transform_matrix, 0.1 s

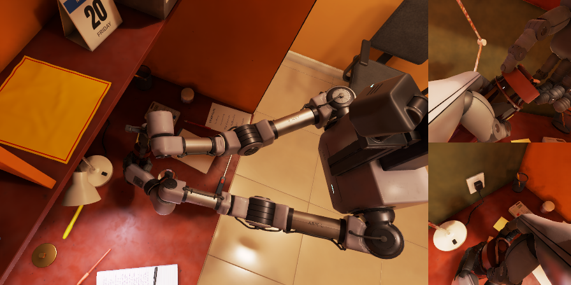R 722 -144 238, 30 43 -85, 1 -89 -45, 53, tips 14 16 124, 24 83 126, 5 85 125, -14 78 122, -35 79 110. L 744 -146 160, 4 -86 -51, -94 14 -30, 25, tips 15 -22 123, 22 -65 124, 5 -60 122, -12 -64 120, -34 -77 108. Base. Camera 616 215 1125, -16 -39 -91, -99 8 14
right matrix: 0.954 0.014 0.299 0.722 -0.123 -0.892 0.435 -0.144 0.273 -0.452 -0.849 0.238; gripper: 0.053; thumb: 0.014 0.016 0.124; index: 0.024 0.083 0.126; middle: 0.005 0.085 0.125; ring: -0.014 0.078 0.122; little: -0.035 0.079 0.110
left matrix: -0.333 -0.942 0.037 0.744 -0.492 0.140 -0.859 -0.146 0.805 -0.304 -0.510 0.160; gripper: 0.025; thumb: 0.015 -0.022 0.123; index: 0.022 -0.065 0.124; middle: 0.005 -0.060 0.122; ring: -0.012 -0.064 0.120; little: -0.034 -0.077 0.108
base: 0.000 0.000 0.000

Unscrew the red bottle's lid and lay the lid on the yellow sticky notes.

right matrix: 0.888 0.349 0.299 0.721 0.196 -0.876 0.441 -0.144 0.416 -0.333 -0.846 0.237; gripper: 0.038; thumb: 0.018 0.055 0.112; index: 0.022 0.059 0.122; middle: 0.005 0.069 0.122; ring: -0.014 0.076 0.122; little: -0.035 0.077 0.110
left matrix: -0.333 -0.942 0.036 0.744 -0.495 0.142 -0.857 -0.146 0.803 -0.303 -0.514 0.161; gripper: 0.010; thumb: 0.018 -0.049 0.116; index: 0.021 -0.049 0.120; ring: -0.013 -0.060 0.119; little: -0.038 -0.074 0.109
